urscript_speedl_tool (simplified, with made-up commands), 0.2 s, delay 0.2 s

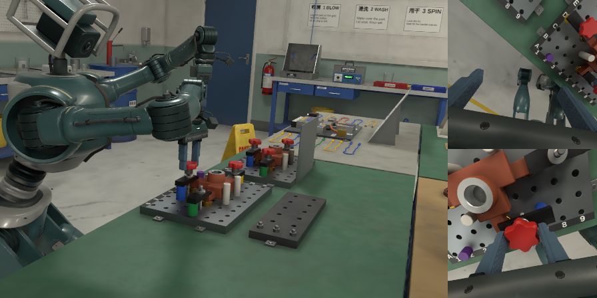R -76 351 1237, 0 100 0, -52 0 -85, 47. L -58 204 1493, 0 100 0, 7 0 -100, 110. Base. Camera 467, 2 24 97, 100 -7 0

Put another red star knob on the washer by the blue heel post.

right: speedl(in_tool([0.000, 0.000, 0.000, 0.01, 0.00, 2.06]), a=5)
right: rq_move(169)
left: speedl(in_tool([0.000, 0.000, 0.000, 0.00, 0.00, 0.00]), a=5)
left: rq_move(0)
set_base([0.000, 0.000, 0.00])
